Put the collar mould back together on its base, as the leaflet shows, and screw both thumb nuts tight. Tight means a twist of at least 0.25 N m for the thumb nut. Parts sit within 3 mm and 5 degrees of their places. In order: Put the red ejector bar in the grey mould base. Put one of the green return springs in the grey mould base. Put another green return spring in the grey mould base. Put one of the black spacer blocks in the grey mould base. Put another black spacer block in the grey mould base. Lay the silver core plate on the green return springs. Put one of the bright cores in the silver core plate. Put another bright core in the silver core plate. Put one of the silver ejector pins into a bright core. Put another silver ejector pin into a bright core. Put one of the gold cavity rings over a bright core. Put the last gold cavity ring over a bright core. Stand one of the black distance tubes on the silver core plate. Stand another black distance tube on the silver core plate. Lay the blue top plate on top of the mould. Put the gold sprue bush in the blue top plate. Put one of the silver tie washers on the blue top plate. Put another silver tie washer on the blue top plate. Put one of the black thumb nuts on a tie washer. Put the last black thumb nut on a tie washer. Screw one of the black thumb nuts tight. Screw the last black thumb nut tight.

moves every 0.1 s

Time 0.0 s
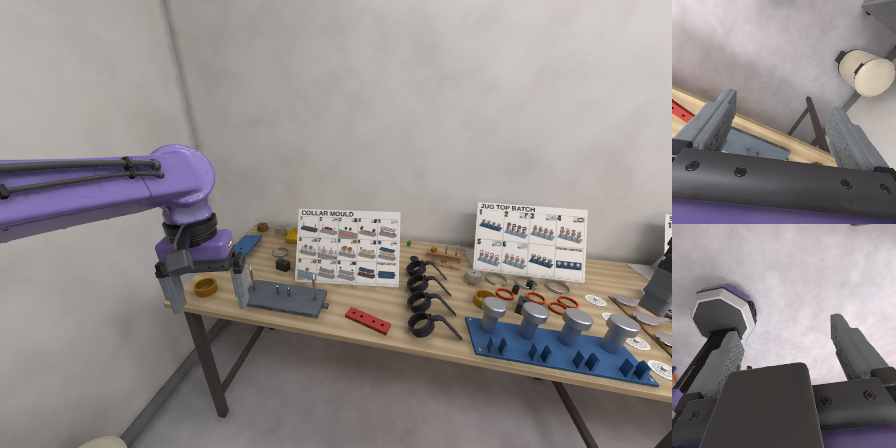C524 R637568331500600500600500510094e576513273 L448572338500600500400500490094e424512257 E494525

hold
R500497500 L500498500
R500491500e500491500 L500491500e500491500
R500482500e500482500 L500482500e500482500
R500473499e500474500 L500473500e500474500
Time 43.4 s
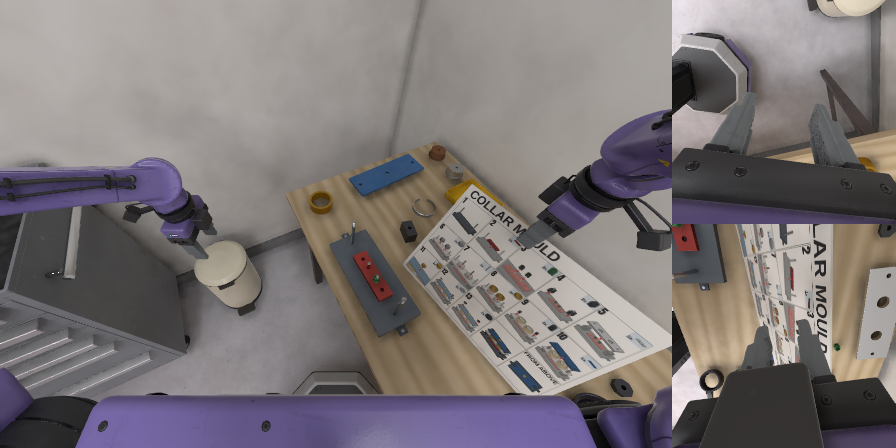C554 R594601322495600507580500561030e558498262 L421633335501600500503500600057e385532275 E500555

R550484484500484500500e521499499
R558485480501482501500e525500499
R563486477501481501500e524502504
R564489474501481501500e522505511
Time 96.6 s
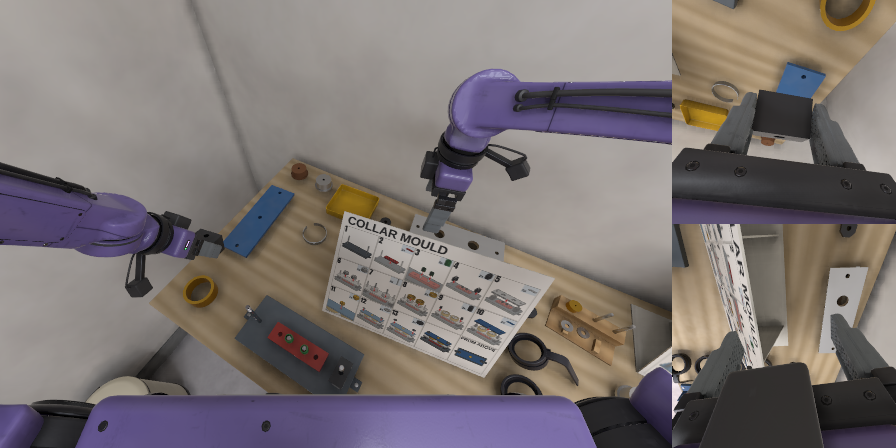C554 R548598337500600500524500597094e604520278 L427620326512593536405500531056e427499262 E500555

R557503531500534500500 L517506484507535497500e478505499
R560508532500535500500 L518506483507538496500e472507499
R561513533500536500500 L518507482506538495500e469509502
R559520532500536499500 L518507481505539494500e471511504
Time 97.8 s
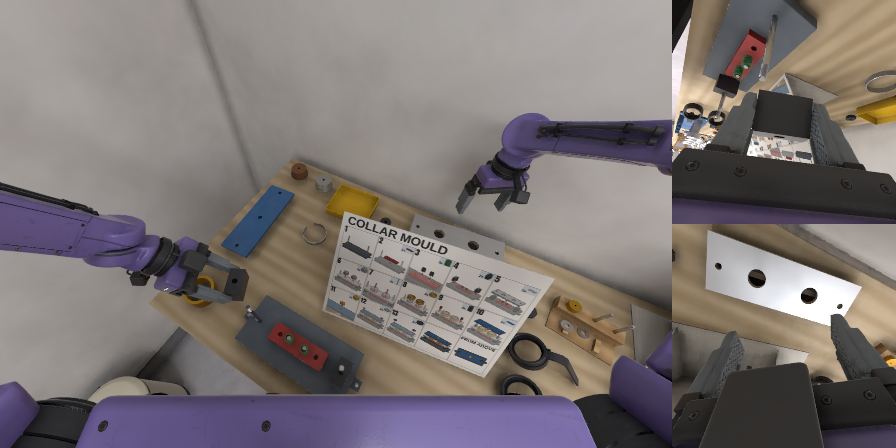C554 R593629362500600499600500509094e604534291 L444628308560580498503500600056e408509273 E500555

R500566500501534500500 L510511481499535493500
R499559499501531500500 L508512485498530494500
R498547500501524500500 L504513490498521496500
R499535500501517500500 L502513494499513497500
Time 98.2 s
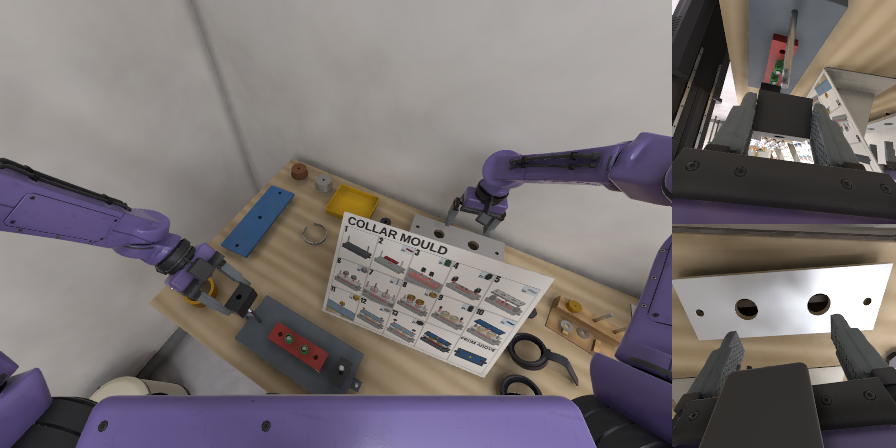C554 R593652362500600499595500468094e599542299 L448633302560575471543500590056e407516282 E500555

R499519500501510500500
R499508499
hold
hold
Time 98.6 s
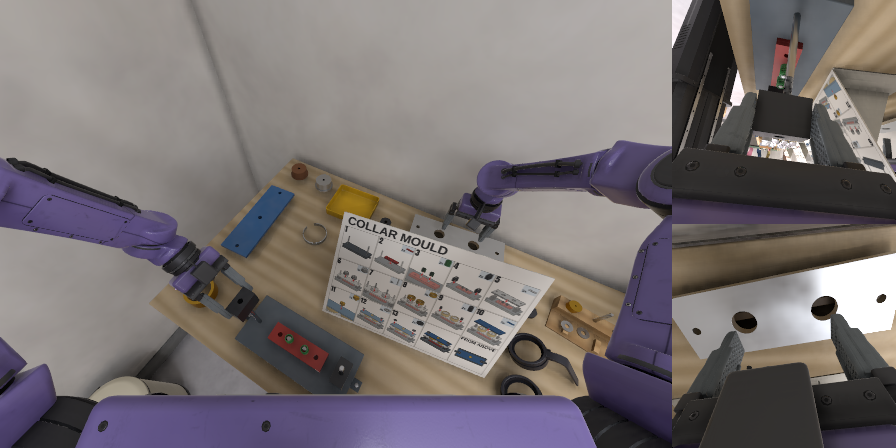C554 R593657362500600500592500460094e598545301 L448635301559574468548500588056e407518284 E500555

hold
hold
L500500501500501500500
L501500502
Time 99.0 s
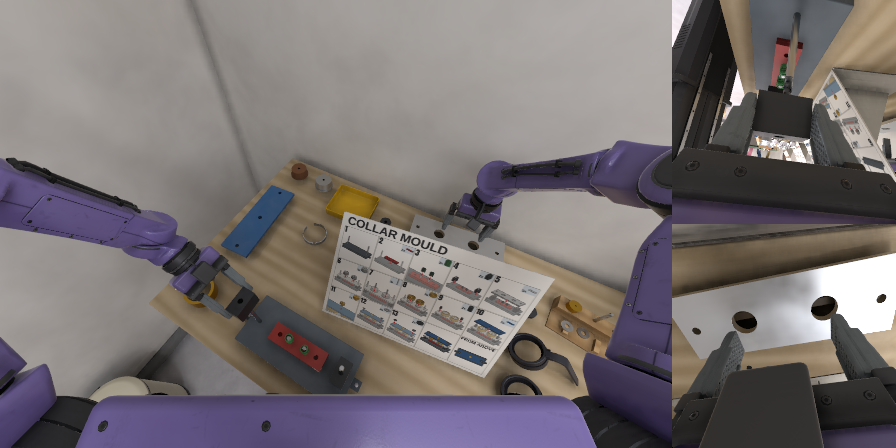C554 R593657362500600500592500460094e598544301 L448635301559574468548500588056e407518284 E500555

L501501503
L501503502500501500500
L500505501
L500506500
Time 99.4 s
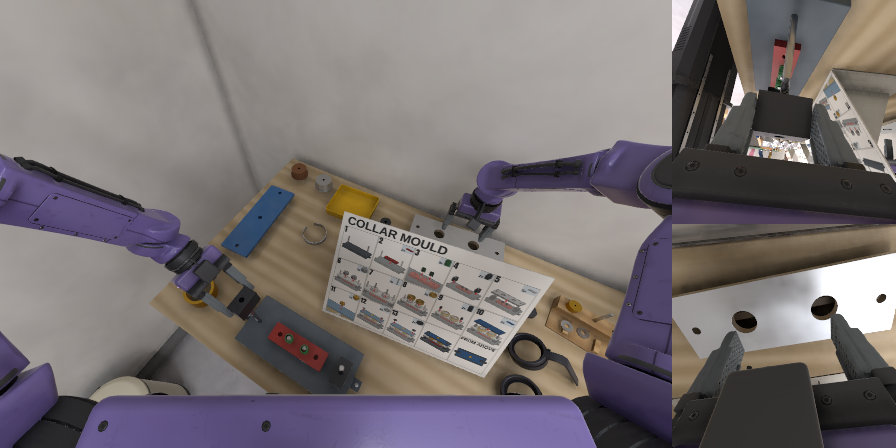C554 R593657362500600500592500460094e598544301 L448636302558574467549500587056e407519286 E500555

L499506500
L500505500
L500504500
hold
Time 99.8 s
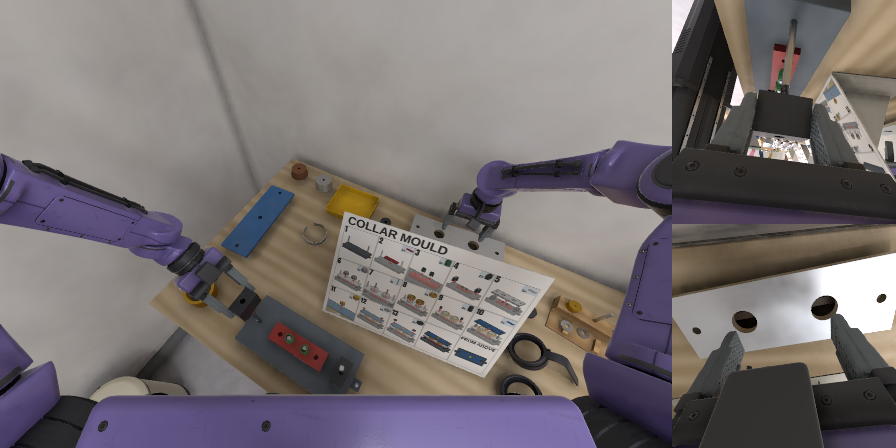C554 R593657362500600500592500460094e598544301 L448638302558574467549500587056e407520287 E500555

hold
hold
L500510499
L500520499
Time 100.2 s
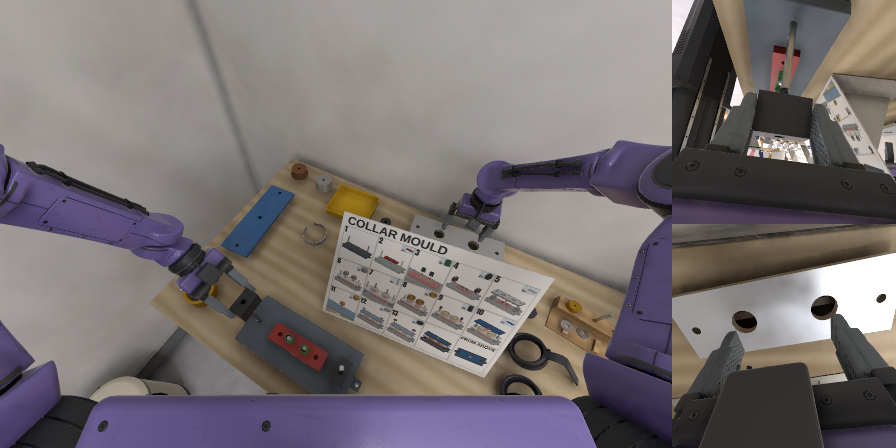C554 R593657362500600500592500460094e598544301 L448639302558574467549500587056e407521287 E500555

L500532499
L499537500
L499540500500499500500
L499541499e496535520
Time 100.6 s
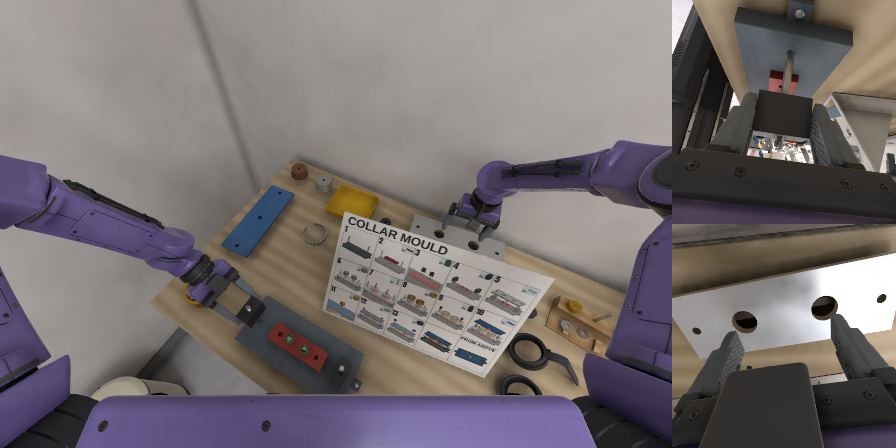C554 R593657362500600500592500460094e598544301 L448652302558574467549500587056e404531294 E500555

L500540499
L500538499
L500530500
L499521500
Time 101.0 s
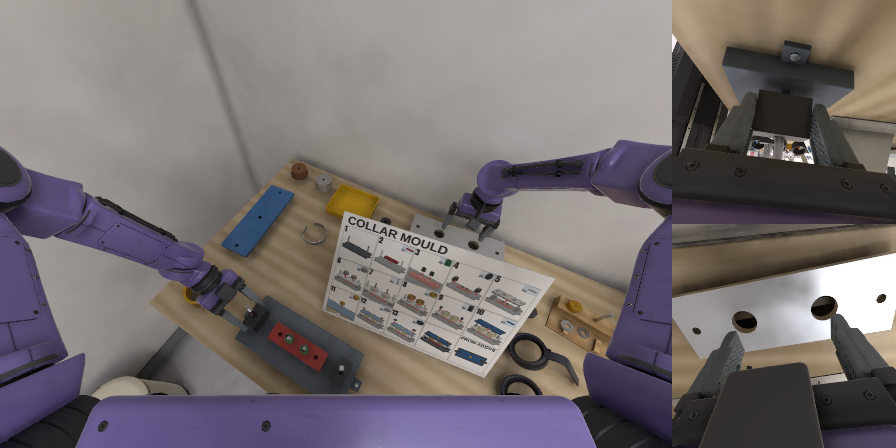C554 R593657362500600500592500460094e598544301 L448664301559574467549500587056e403542299 E500555

L499511500
hold
hold
hold
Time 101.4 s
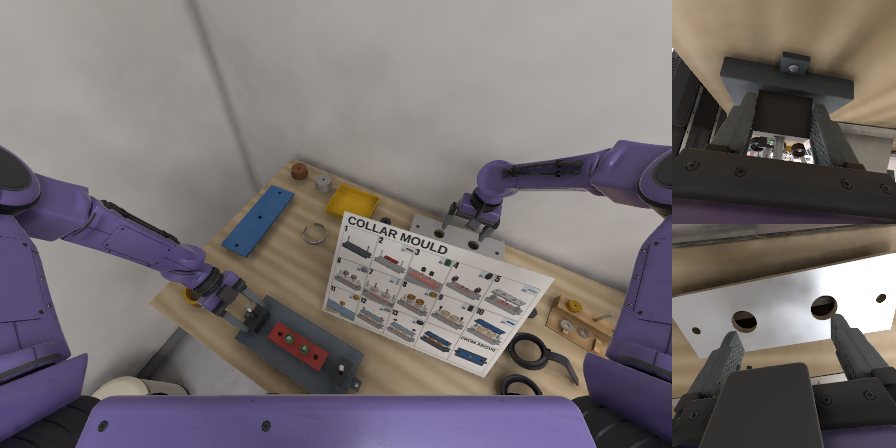C554 R593657362500600500592500460094e598544301 L448666302558574467549500587056e403544300 E500555

hold
L500500500
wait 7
R500502500 L500500500500500500515
R499511500 L500500500500500500513
R499521501 L500499500
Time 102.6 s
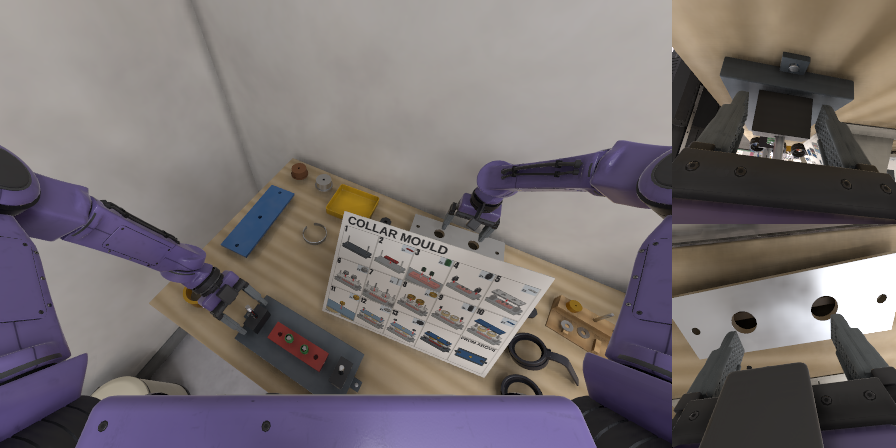C554 R593658362500600500592500460094e598545301 L448666302558574467549500587070e403544300 E500555

R499530501 L500491500
R500532501500499500500 L501482500
R500527500 L501472500
R500519500 L500467499501500502500
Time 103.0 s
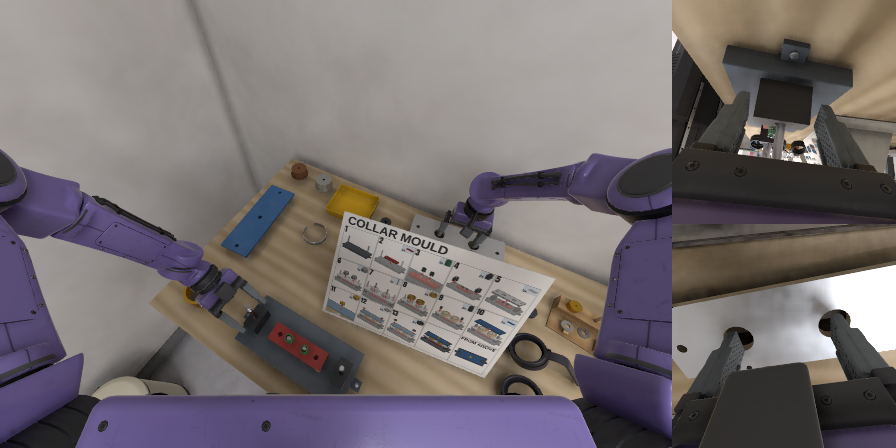C554 R593668362500600500592500460094e596552304 L448661301558574467549500587069e403540298 E500555

R500510500 L499465500506500509500
L497466501510500518500
R500501500 L495465503515501526500e556433474
L493463504517501531500
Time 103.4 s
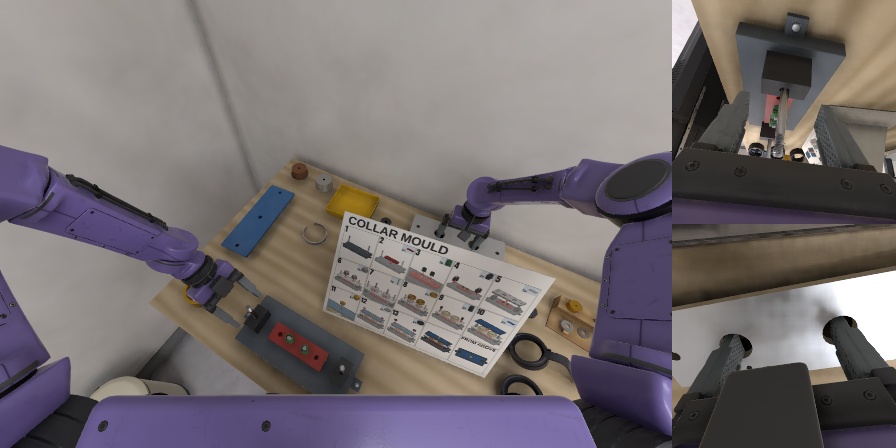C554 R593670362500600500592500461094e596554305 L448650302546585475549500587069e412523292 E500555

L493461504518501533500
L492461504518500532500
L492467503515500527500
L493474503512500521500
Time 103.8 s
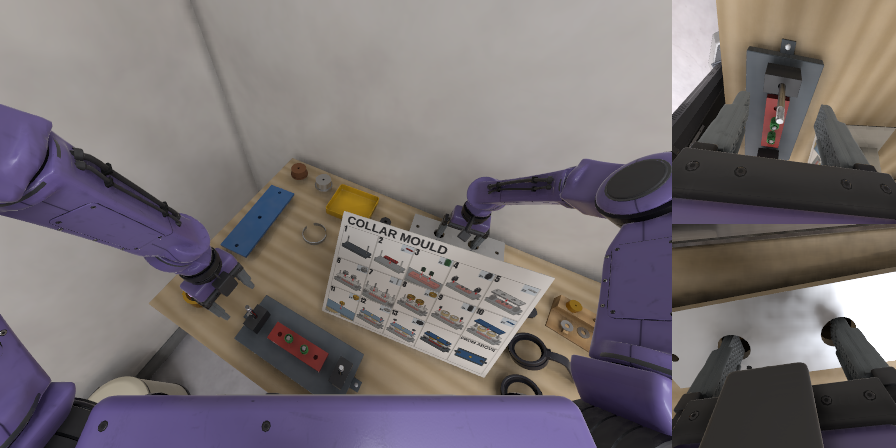C554 R592670362500600500592500461094e596554305 L445638303515599492549500587069e439504277 E500555

L495485502507500513500
hold
hold
hold
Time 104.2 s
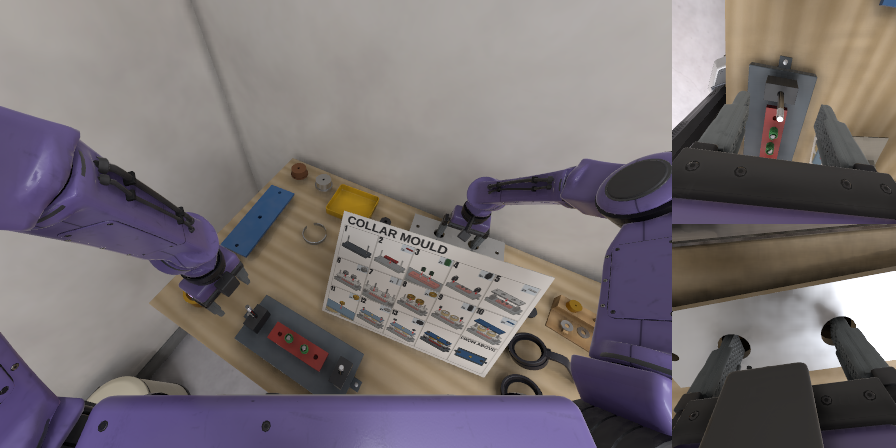C554 R593670362500600500592500461094e596554305 L444633304500600500549500587069e450501270 E500555

hold
hold
hold
R501500500500501500460 L490500502500498500500
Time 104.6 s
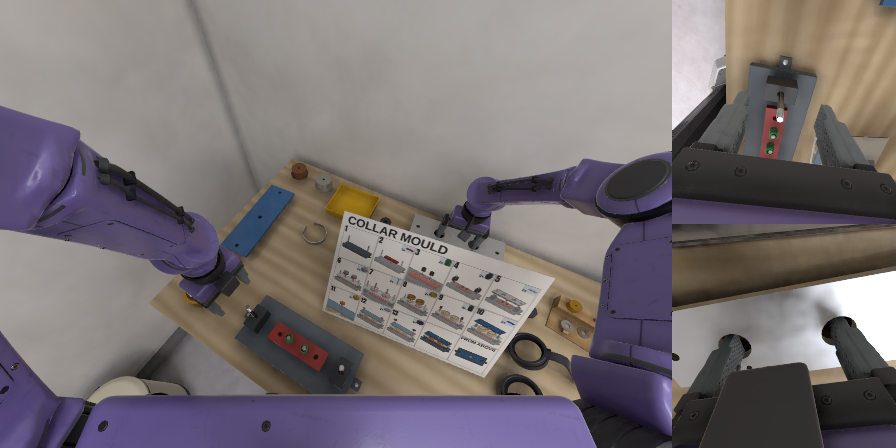C554 R593670362500600500592500461094e596554305 L444633304500600500549500587069e450501270 E500555

R501500500500501500460 L479500505500496500500
R501499500500501500460 L464500509500493500500
R500498500500500500490 L453500512500492500500e477503512
R500491500500500500490 L445500514500490500500e474504513
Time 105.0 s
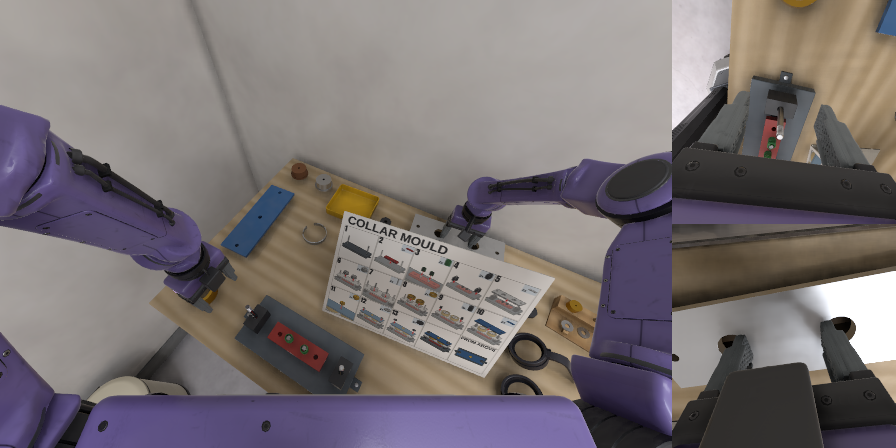C554 R593670362500600500592500460070e596554305 L436633306500600500545500589069e445502272 E500555

R500481500500500500490 L440499515500489500500e472506514
R500464500 L438499515500489500500e471507514
R499450500 L437499514501489501500e470508514
R498437499 L438500513501489501500e472509514
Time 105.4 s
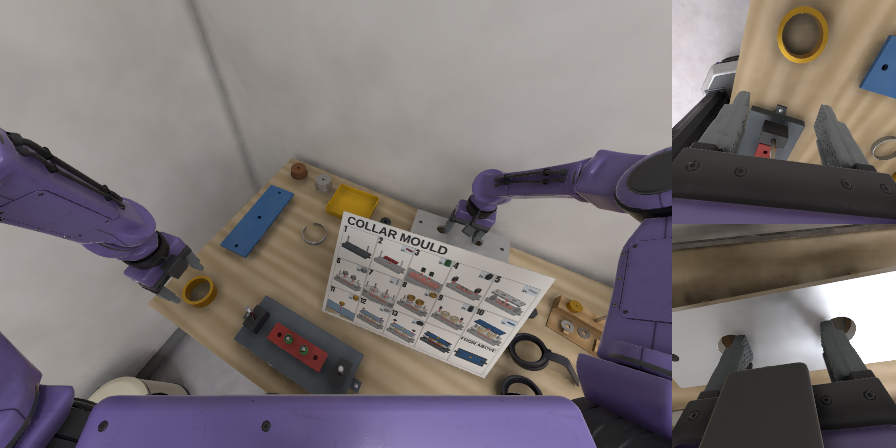C554 R593662362500600500592500460070e597547302 L414632311501600500532500595069e434504276 E500555

R498431500 L442500512500490501500
R499433500e506464478 L451499512500491501500
R500439500 L462499509500493501500
R500451500 L477499505
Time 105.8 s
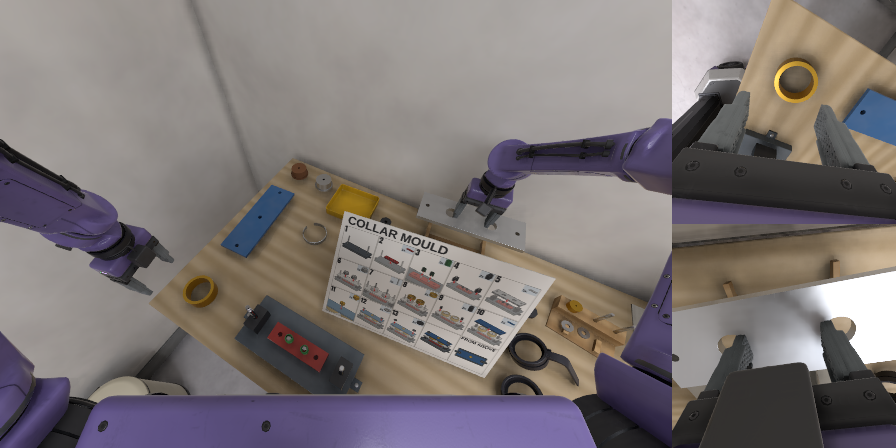C554 R593644362500600500592500460070e599535296 L399633315501600500523500597069e427507280 E500555

R500462499 L489499502
R500477499 L496500500
hold
R500495500
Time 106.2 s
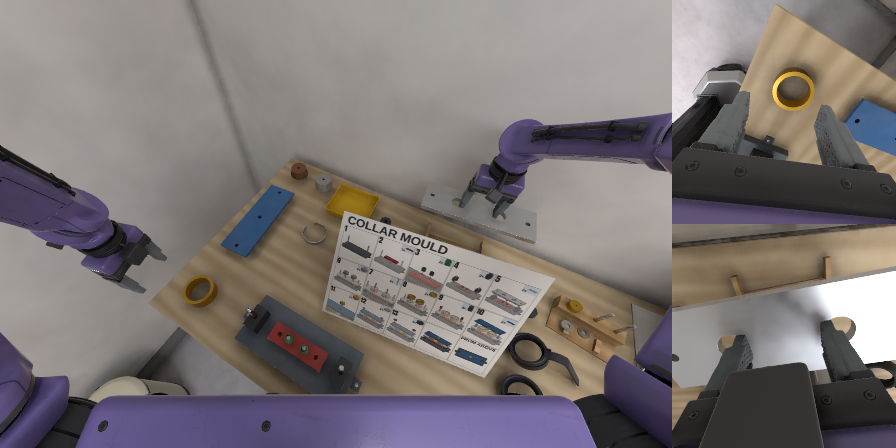C554 R593632362500600500592500460070e599530292 L395632316500600500520500598069e425508280 E500555

hold
hold
R499496499
hold
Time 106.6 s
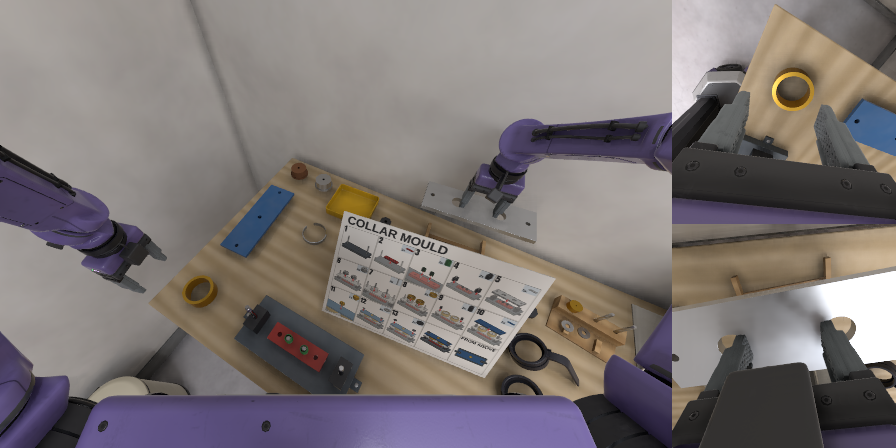C554 R593632362500600500592500460070e599530292 L395632316500600500520500598069e425508280 E500555

hold
hold
L499499499
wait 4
L500500499 B500500495
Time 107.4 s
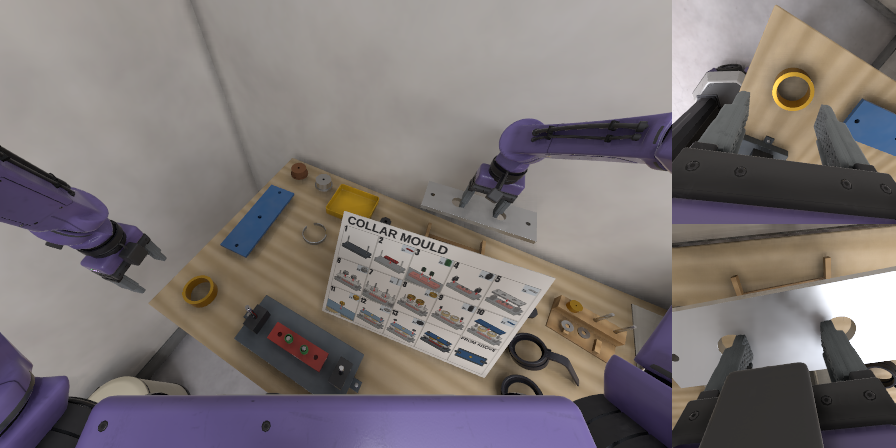C554 R593632362500600500592500460070e599530292 L394632316500600500520500598069e425508280 E500555

B500500487
B500500476
B500500466
B500500456
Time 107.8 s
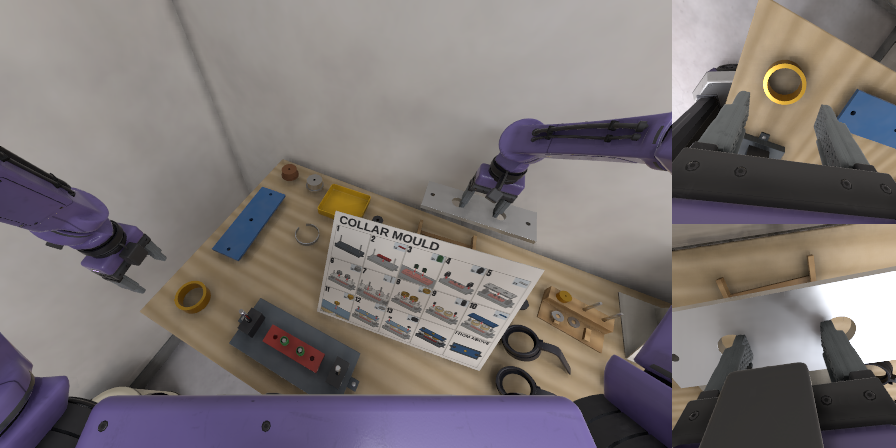C554 R593632362500600500592500460070e599530292 L395632316500600500520500598069e426507280 E500555

R501497498 L501499500 B501500447
R501497498 B501500439
L500500500 B501500432
B501500426
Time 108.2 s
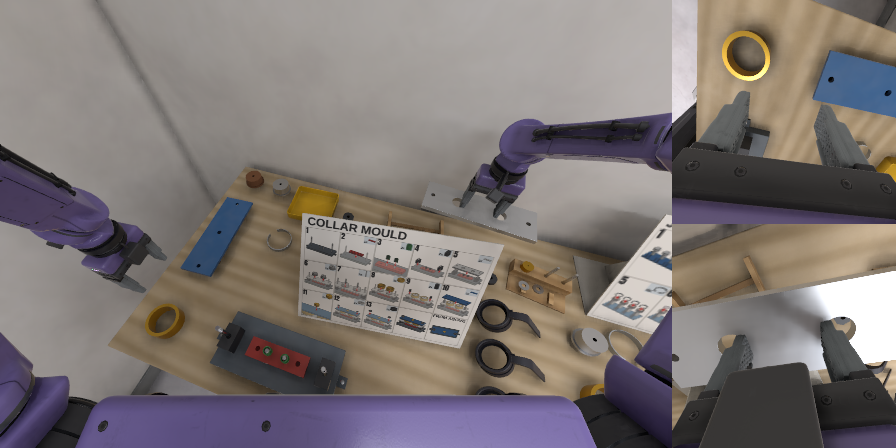C554 R593632362500600500592500460070e599530292 L395632316500600500520500598069e426508280 E500555

R501497498 B501500421
R501497498500501500500 L500500499 B501500417
B501500414
B502500412
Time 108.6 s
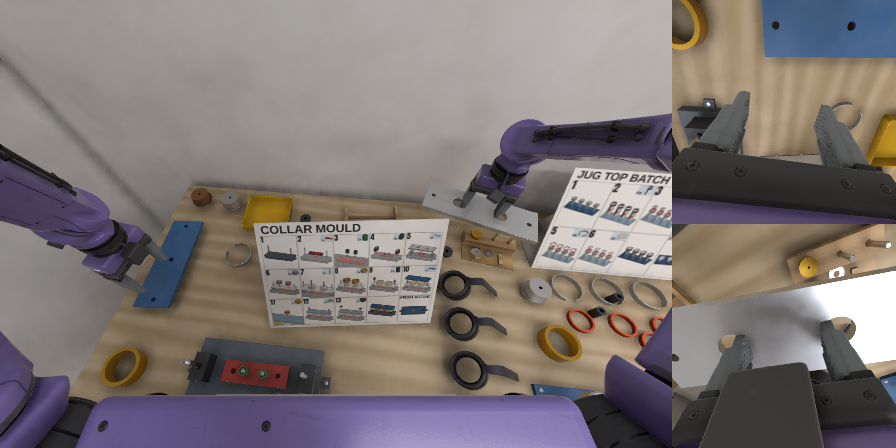C554 R593632362500600500591500459070e599530292 L395632316500600500520500598069e425508280 E500555

L500499499 B502500411
B502500412
B501500414
R499496499 B501500417
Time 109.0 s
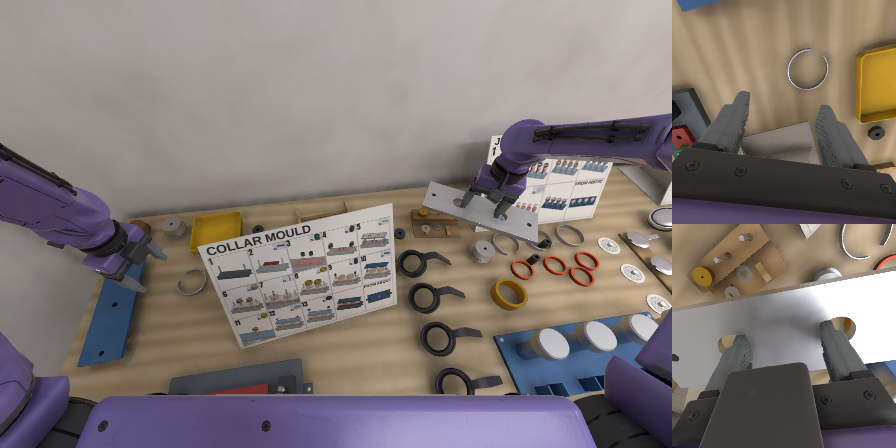C554 R593632362500600500591500459070e599530292 L395632316500600500520500598069e425508280 E500555

B501500421
B502500427
B501501434
L498501499 B501501441
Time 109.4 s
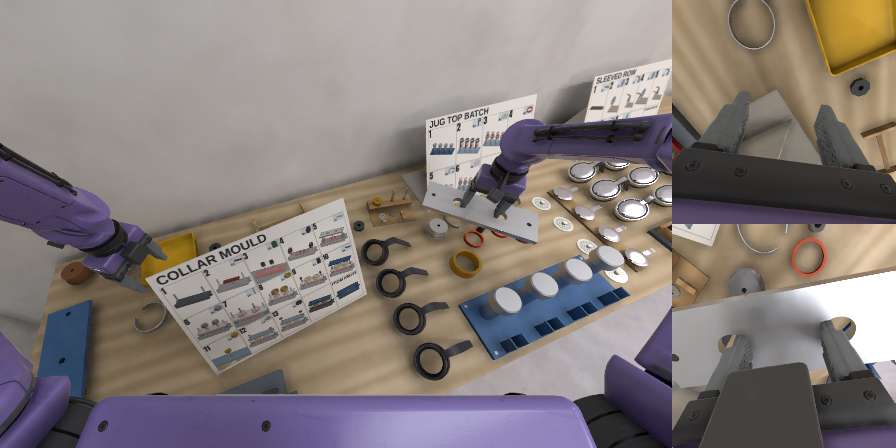C554 R593632362500600500591500459070e599530292 L395632316500600500520500598069e425508280 E500555

B501501449
R498496499 B501501459
B501501468
L498500498 B501501478
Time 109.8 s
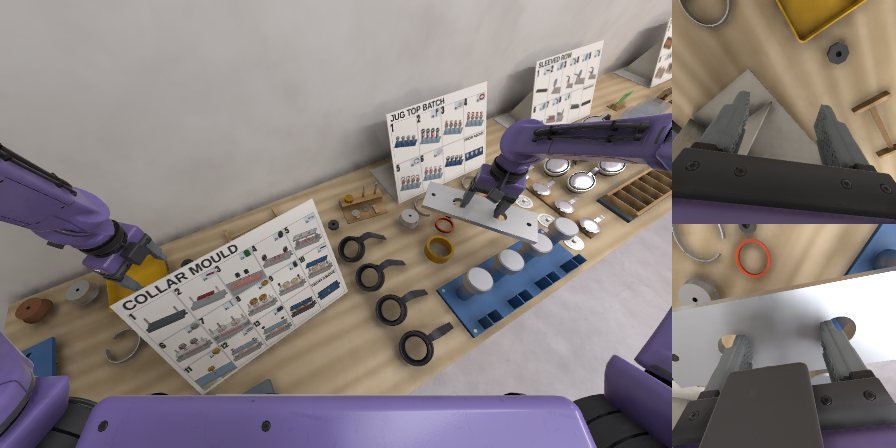C554 R593632362500600500591500459070e599530292 L395632316500600500520500598069e425508280 E500555

R497496500500499500500 B501501488
R497497501
hold
hold
